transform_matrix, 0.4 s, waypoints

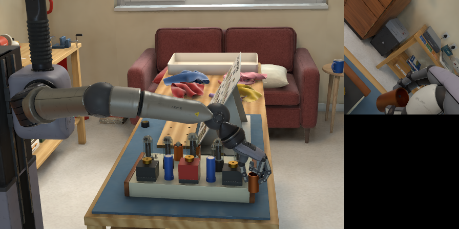R 697 -245 98, 0 0 -100, 100 -2 0, 22, tips 12 22 104, 20 56 105, 5 56 105, -8 35 47. Base. Camera 668 -1572 718, -13 94 -31, 99 13 -3
matrix: 0.023 1.000 0.000 0.697 1.000 -0.023 0.003 -0.245 0.003 0.000 -1.000 0.098; gripper: 0.022; thumb: 0.012 0.022 0.104; index: 0.020 0.056 0.105; middle: 0.005 0.056 0.105; ring: -0.008 0.035 0.047
base: 0.000 0.000 0.000

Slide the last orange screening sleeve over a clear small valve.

matrix: 0.182 0.983 -0.012 0.652 0.983 -0.182 -0.002 -0.210 -0.004 -0.011 -1.000 0.188; gripper: 0.007; thumb: 0.014 0.038 0.100; index: 0.018 0.048 0.103; middle: 0.005 0.048 0.102
